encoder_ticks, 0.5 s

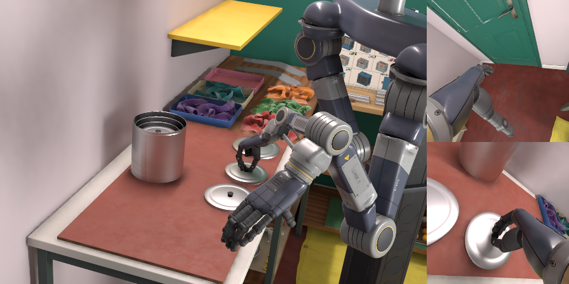R joints 69 -30 16 109 35 -51 -47, 145 -427 39, 0 0 -100, 65 -76 0, 11, tips 15 33 125, 24 60 125, 7 59 126, -10 42 56, -22 42 51. L joints 33 27 -17 118 11 -107 2, 455 301 301, 0 0 -100, -98 -19 0, 96, tips 15 29 113, 21 -123 113, 4 -123 114, -13 -124 111, -29 -119 91. Torso joints 729. Base. Camera 896 1106 910, -34 -84 -42, -94 33 9
2832,1704,2233,3286,2444,1467,1517,11,15,33,125,24,60,125,7,59,126,-10,42,56,-22,42,51,2429,2358,1855,3394,2178,833,2073,96,15,29,113,21,-123,113,4,-123,114,-13,-124,111,-29,-119,91,729,0,0,2048

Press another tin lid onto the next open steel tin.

2837,1704,2233,3305,2440,1449,1524,0,16,45,121,23,54,124,6,53,123,-11,42,56,-22,42,51,2429,2358,1855,3394,2179,833,2073,96,14,30,113,21,-123,113,4,-123,114,-12,-123,111,-29,-120,89,728,0,0,2048
